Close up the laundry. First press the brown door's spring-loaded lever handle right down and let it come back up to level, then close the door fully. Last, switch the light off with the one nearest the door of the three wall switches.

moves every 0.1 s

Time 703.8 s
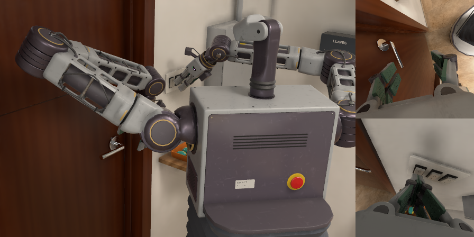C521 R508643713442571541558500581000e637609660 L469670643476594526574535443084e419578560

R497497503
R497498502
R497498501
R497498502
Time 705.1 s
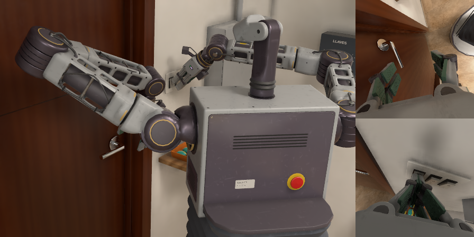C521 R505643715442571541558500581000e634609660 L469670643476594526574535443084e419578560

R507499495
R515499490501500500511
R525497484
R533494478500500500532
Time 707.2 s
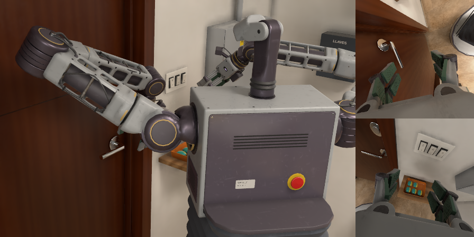C521 R534638695443571541558499581079e664608649 L469670643476594526574535443084e419578561

done
